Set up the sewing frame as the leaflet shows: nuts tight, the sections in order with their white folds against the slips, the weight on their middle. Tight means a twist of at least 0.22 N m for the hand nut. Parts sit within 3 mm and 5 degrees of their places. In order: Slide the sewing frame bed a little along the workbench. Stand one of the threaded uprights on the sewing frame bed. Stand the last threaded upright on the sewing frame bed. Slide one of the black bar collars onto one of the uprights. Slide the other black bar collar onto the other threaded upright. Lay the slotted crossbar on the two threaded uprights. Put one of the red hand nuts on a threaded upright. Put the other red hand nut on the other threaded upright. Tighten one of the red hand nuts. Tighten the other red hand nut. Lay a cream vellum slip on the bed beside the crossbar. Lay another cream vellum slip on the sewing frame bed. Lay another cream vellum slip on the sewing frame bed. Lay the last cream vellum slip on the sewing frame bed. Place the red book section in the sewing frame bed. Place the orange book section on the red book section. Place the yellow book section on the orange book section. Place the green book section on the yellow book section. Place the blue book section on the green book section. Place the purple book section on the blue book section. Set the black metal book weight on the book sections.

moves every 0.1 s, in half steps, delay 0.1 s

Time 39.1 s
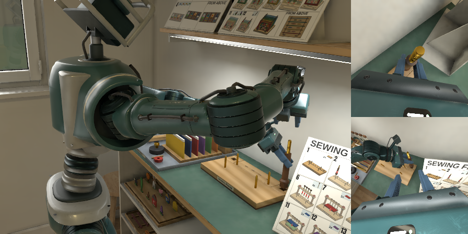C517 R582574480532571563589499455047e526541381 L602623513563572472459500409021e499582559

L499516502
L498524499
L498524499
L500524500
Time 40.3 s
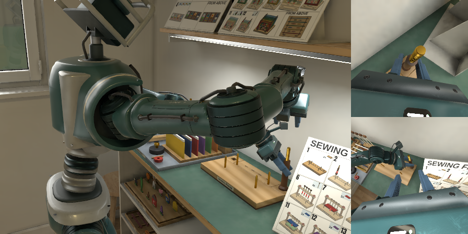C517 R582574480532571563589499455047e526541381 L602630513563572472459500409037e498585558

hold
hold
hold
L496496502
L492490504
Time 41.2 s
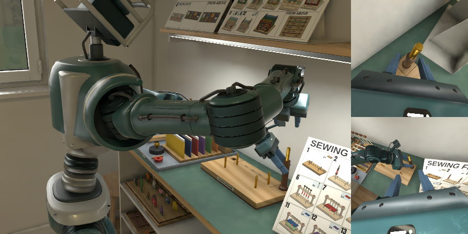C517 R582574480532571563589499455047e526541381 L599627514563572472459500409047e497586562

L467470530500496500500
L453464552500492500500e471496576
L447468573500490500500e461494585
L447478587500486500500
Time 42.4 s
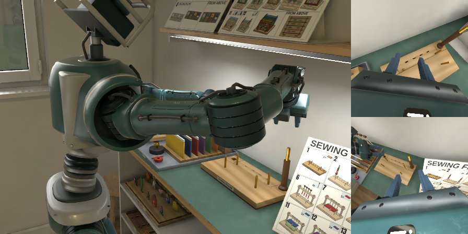C517 R582574480532571563589499455047e526541381 L570619562569572491487500401047e466586602

L455500599500482500500
L455502599499482502500
L454502601499482502500
L454502601502482501500
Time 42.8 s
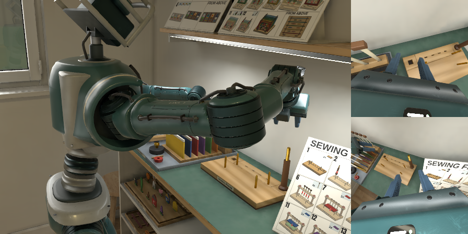C517 R582574480532571563589499455047e526541381 L560619584570572501501499400047e451583609

L453500602502480501500
L454500601500480500500
L455502599500482500500e445474516
L453502599500482500500
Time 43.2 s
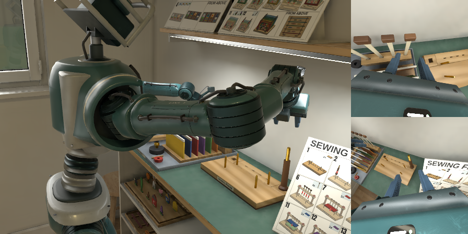C517 R582574480532571563589499455047e526541381 L549619606568572511516500401047e438580614

L453502599500480500500
L454502598500482500500
L453500599500482500500
L452498597501482498500
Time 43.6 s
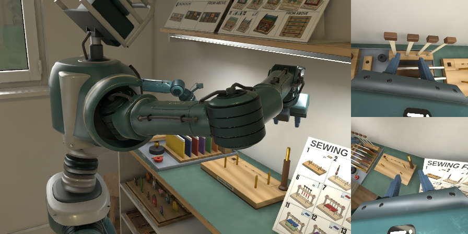C517 R582574480532571563589499455047e526541381 L539619627566572520529500404047e427575616

L452502597500482500500
L453502599500480500500
L455500599500480500500
L454500598502482501500
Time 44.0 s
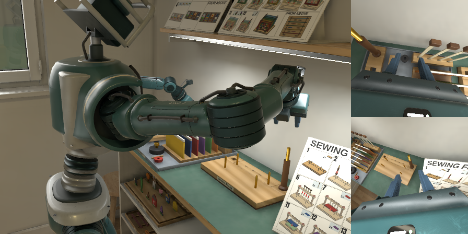C517 R582574480532571563589499455047e526541381 L528619649563572529543499410047e420571616

L456500592502484501500
L459500584500484500500
L470500560500488500500
L482500537500492500500
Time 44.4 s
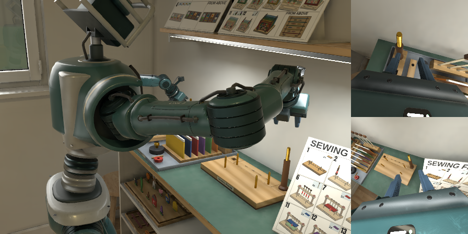C517 R582574480532571563589499455047e526541381 L518619669559572537554500416047e419570616

L491500518e502492501
hold
hold
hold
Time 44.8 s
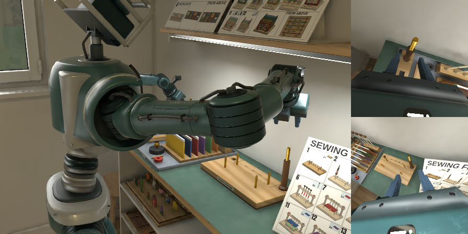C517 R582574480532571563589499455047e526541381 L516619674557572539557499418047e419569616

L506506502
L511512506
L519522512
L525528516
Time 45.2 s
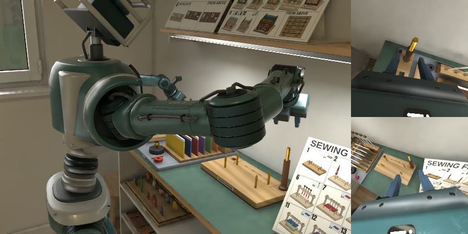C517 R582574480532571563589499455047e526541381 L517621675557572539557500418047e420570616

L527532518502500501500
L527530518
L519524514
L513516510
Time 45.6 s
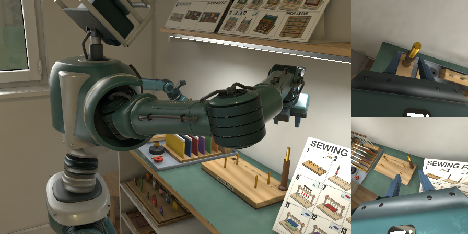C517 R582574480532571563589499455047e526541381 L522627678557572539557500418047e429575616

hold
L502502501
hold
L500500500500500500460
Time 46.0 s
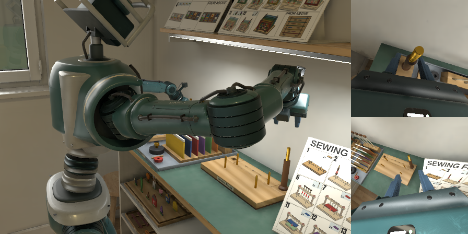C517 R582574480532571563589499455047e526541381 L524629680557572540557500418047e432577615

L500500500500500500460
L500500500500500500460
hold
hold
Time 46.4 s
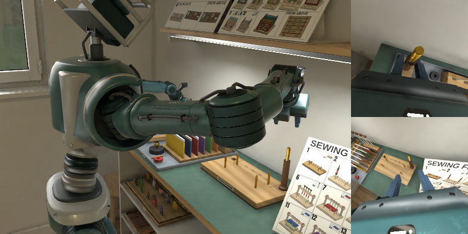C517 R582574480532571563589499455047e526541381 L524630680557572540557500418023e432577615

hold
L498498499
L500492500
L500484500
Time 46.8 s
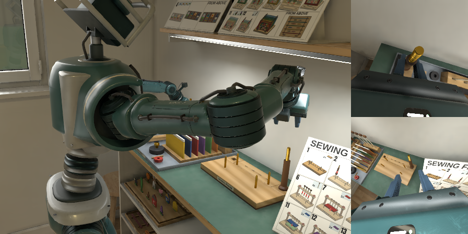C517 R582574480532571563589499455047e526541381 L524629680557572540557500418021e432577615

L500476500
L500474500
L500476500
L500482500
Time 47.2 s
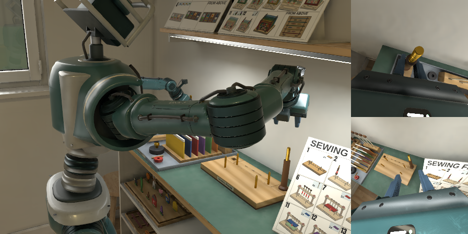C517 R582574480532571563589499455047e526541381 L524625680557572540557500418021e431575616

L500490500
L500496500
hold
hold
L500490493
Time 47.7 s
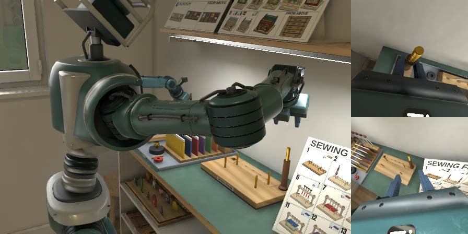C517 R582574480532571563589499455047e526541381 L524623680557572540557500418021e431574616

L502478481
L504462458
L507452435
L509448419
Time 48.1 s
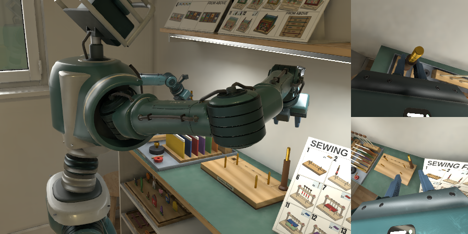C517 R582574480532571563589499455047e526541381 L525617673557572540557501418021e428572616

L510448410
L511448406
L513448402
L519454402
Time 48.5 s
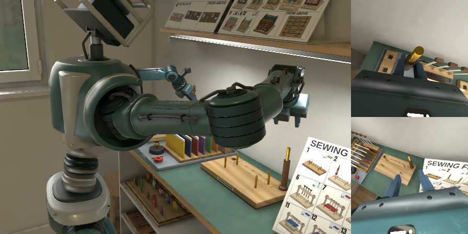C517 R582574480532571563589499455047e526541381 L527605653557572540557501418021e422569617

L525460401e519496502
L530468400e534502501
L535474401500500500500e546508499
L540482400e561514496
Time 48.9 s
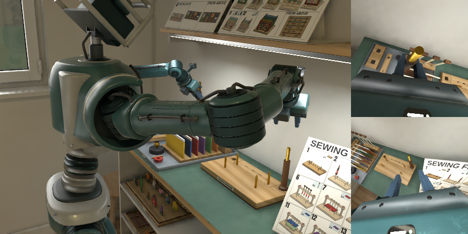C517 R582574480532571563589499455047e526541381 L533597632557572540557500418021e426568617

L545488404e569516492
L549494405e578516486
L552500404
L554508405
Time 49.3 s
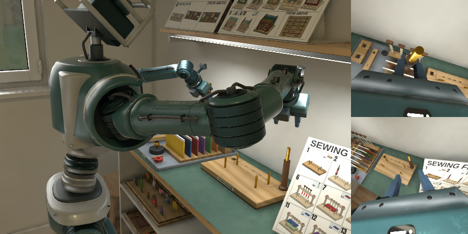C517 R582574480532571563589499455047e526541381 L543595611557572540557501418021e441571615

L554518408498498499500
L556528412
L557540418e574520458
L555556427
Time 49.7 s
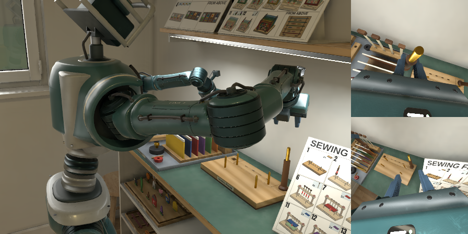C517 R582574480532571563589499455047e526541381 L556600591557572540558500418021e460576608

L550568440
L541576453
L531574466501500498500
L517558480
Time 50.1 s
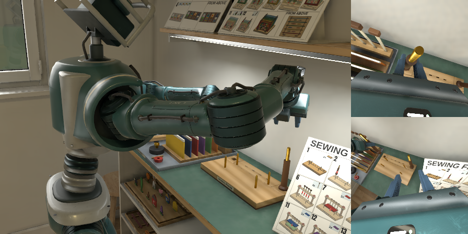C517 R582574480532571563589499455047e526541381 L566615579557572540558500419021e472583599

L508538493
L501518498
hold
hold
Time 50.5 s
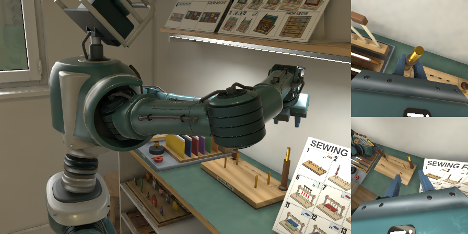C517 R582574480532571563589499455047e526541381 L568622577557571541558500419021e473587595

hold
L502500501499500502500
L502502501498500503500
L500510500
L500516500
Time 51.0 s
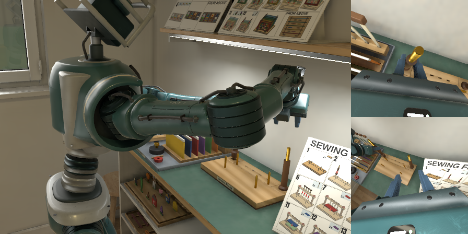C517 R582574480532571563589499455047e526541381 L568623577556573540558500419021e474587595

L500522500
L500524500e498504499
L498530499e497504500
L497536500
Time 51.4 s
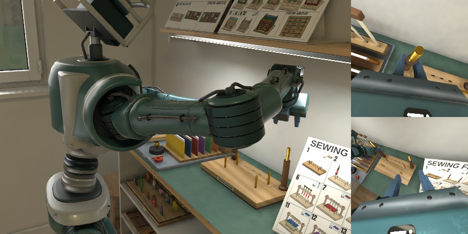C517 R581574480532571563589499455047e526541381 L568625577557572541558500419021e473588595

L500522500
L498504499
hold
hold
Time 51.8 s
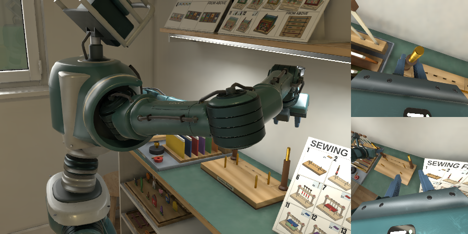C517 R582574480532571563589499455047e526541381 L568629577557572540558500419021e473589595

L500504500499500502526
hold
L500502500
hold
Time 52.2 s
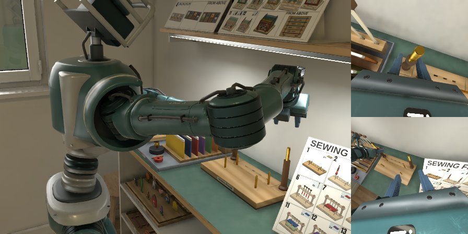C517 R582574480532571563589499455047e526541381 L568630577556573540558500419040e473589595

hold
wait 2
L495494496
L492490494
L489488494
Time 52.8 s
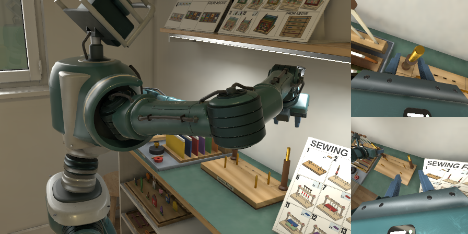C517 R582574480532571563589499455047e526541381 L567629577556573540558500419047e473589595

L489486494500500500503
L487482490
L480476493
L460464500500496500500
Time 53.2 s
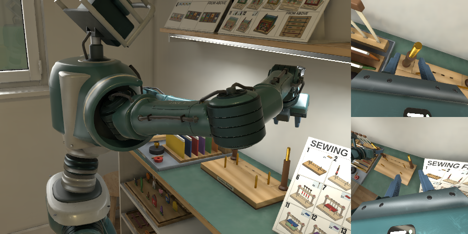C517 R582574480532571563589499455047e526541381 L565626575556573540558500418050e472589596

L438456513500492500500
L423458532499490502500
L419464551499488502500e439478547
L418472566499486502500e428474549
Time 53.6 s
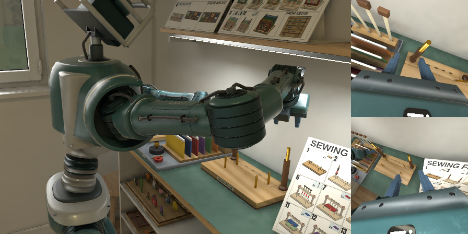C517 R582574480532571563589499455047e526541381 L552617578554573542562500421050e465586602

L419478571499484502500e426474542
L419482574499484502500
L418484576499484502500
L417488577498482503500
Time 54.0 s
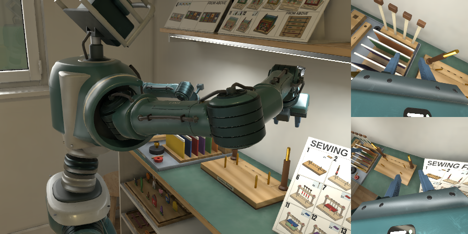C517 R582574480532571563589499455047e526541381 L534612593549573547570499428050e448581611

L418496576498482503500
L419508574500484503500
L420518573500486503500
L421528571499484502500
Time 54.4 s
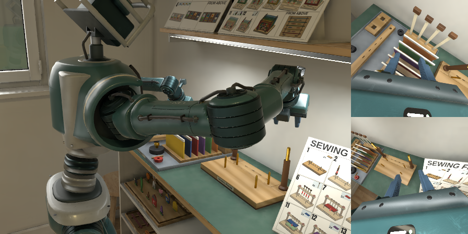C517 R582574480532571563589499455047e526541381 L516611609541575552578500438050e427574616

L424538568499484502500
L425546566499486502500
L426552565499486502500
L429554564499486502500
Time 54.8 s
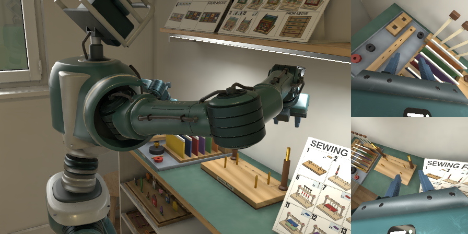C517 R582574480532571563589499455047e526541381 L499619624535576556585500447050e409565615

L430556563499486502500
L429554564499486502500
L430552563499486502500
L434550558500488500500
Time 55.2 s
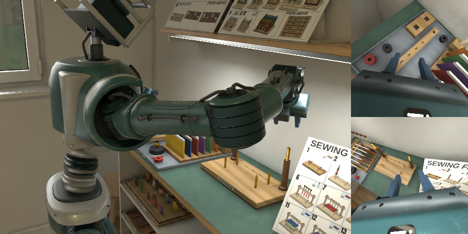C517 R582574480532571563589499455047e526541381 L483631638528576558590500456050e400557613

L443544549500490500500
L457532537499492502500
L473520522499494502500
L486510509
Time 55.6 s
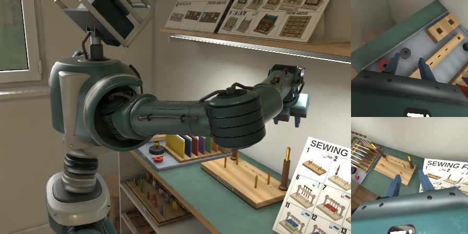C517 R582574480532571563589499455047e526541381 L471640649523577560593501463050e398554612

hold
hold
hold
L505508504
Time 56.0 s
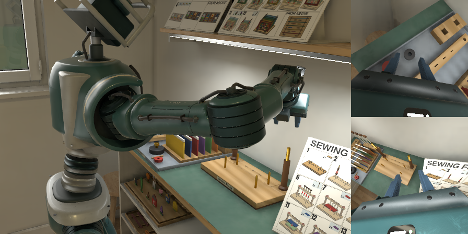C517 R582574480532571563589499455047e526541381 L469642650522577560594501465050e397554612

L507516510
L508528519501500498500
L508536523
L508532519
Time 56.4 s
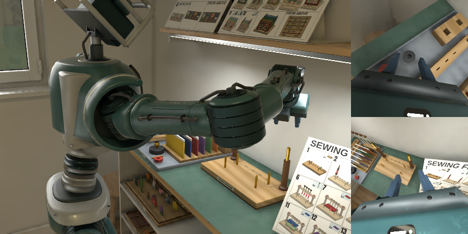C517 R582574480532571563589499455047e526541381 L470646653522577560594500465050e399557612

L506520515
L502508507
L502502501
hold
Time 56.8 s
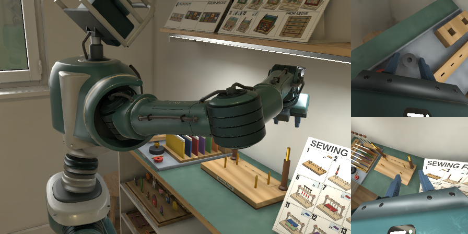C517 R582574480532571563589499455047e526541381 L471650655522577560594500465050e401561613

L500500500500500500460
L500500500500500500460
L500500500500500500460
L500500500500500500460
hold
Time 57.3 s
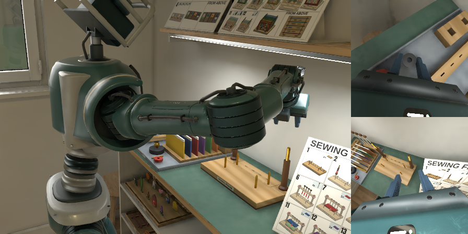C517 R582574480532571563589499455047e526541381 L471650655522577560594500465035e402561613

hold
L500498500
L500488500
L500476500
L500470500
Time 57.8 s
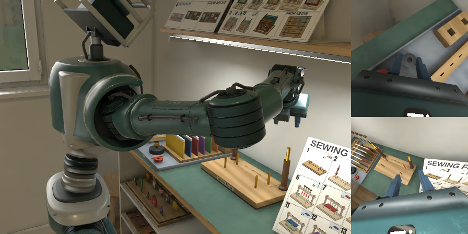C517 R582574480532571563589499455047e526541381 L471649655522577560594500465035e401560613

L499472502
L500484500
hold
hold
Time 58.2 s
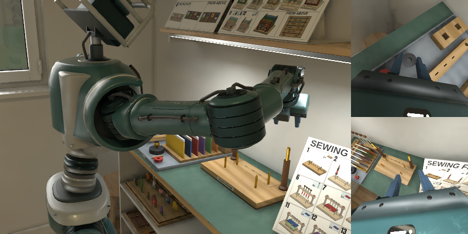C517 R582574480532571563589499455047e526541381 L471644655522577560594500465035e399557613

hold
hold
L501488498
L508474493500502500500
L522460477500508500500
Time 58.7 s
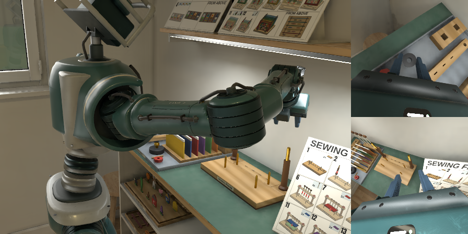C517 R582574480532571563589499455047e526541381 L472642655523576560594500465035e399557612

L538454456500516500500
L553450440500520500500
L562452431500522500500
L568456426500524500500
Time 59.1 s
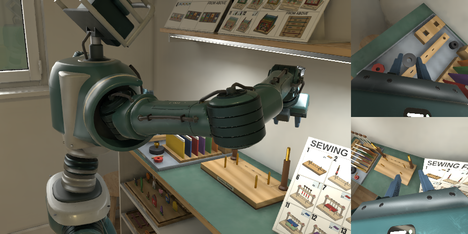C517 R582574480532571563589499455047e526541381 L481632645530576557589500453035e398554612

L570458427498524499500
L570460427498524499500
L568460426500524500500
L567460425500524500500
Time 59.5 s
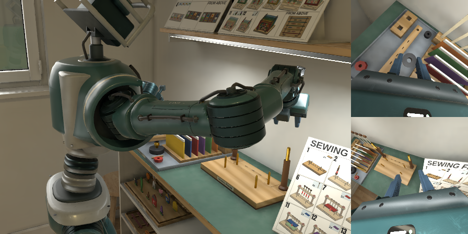C517 R582574480532571563589499455047e526541381 L496623629540577550579500438035e402559614

L568460426500524500500e549530512
L568460426500524500500
L567460428500524500500
L565462427500524500500
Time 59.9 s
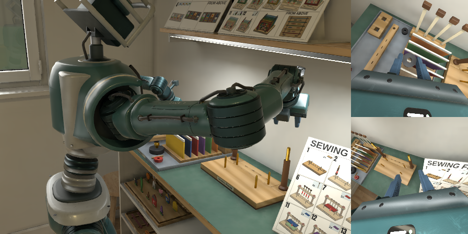C517 R582574480532571563589499455047e526541381 L511614613548577543566500425035e413566616

L564460428500524500500
L564462428498524499500
L567464425498526499500
L569468422501526498500
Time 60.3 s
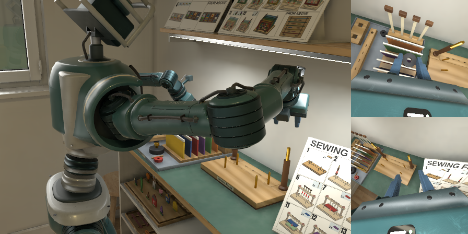C517 R582574480532571563589499455047e526541381 L526605597555577532551500414035e429573616

L569474422501524498500
L570480420500526500500e587508478
L570486420500526500500e582502474
L570492420498526499500
